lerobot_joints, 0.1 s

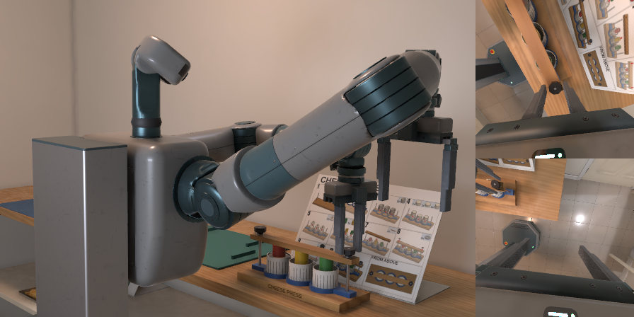R joints 17 119 4 120 -55 94 -152, 352 -482 330, 0 0 -100, 0 -100 0, 128. L joints 96 -11 -87 80 -84 93 -15, 511 -213 147, 0 0 -100, 96 -27 0, 43. Torso joints 705. Base. Camera -814 -1181 592, 69 71 -14, 72 -70 1
{"right_j1.pos": 16.9, "right_j2.pos": 119.0, "right_j3.pos": 3.9, "right_j4.pos": 120.3, "right_j5.pos": -54.8, "right_j6.pos": 93.7, "right_j7.pos": -151.9, "right_grip.pos": 100, "left_j1.pos": 96.2, "left_j2.pos": -10.9, "left_j3.pos": -86.8, "left_j4.pos": 79.8, "left_j5.pos": -84.4, "left_j6.pos": 93.1, "left_j7.pos": -14.7, "left_grip.pos": 34, "t1.pos": 705.1, "forward.pos": 0.0, "left.pos": 0.0, "turn_left.pos": 0.0}

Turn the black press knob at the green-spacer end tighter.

{"right_j1.pos": 16.9, "right_j2.pos": 119.0, "right_j3.pos": 3.9, "right_j4.pos": 120.3, "right_j5.pos": -54.8, "right_j6.pos": 93.7, "right_j7.pos": -151.9, "right_grip.pos": 100, "left_j1.pos": 95.9, "left_j2.pos": -10.8, "left_j3.pos": -86.5, "left_j4.pos": 80.1, "left_j5.pos": -84.9, "left_j6.pos": 93.3, "left_j7.pos": -27.6, "left_grip.pos": 20, "t1.pos": 705.1, "forward.pos": -0.1, "left.pos": -0.1, "turn_left.pos": 0.0}
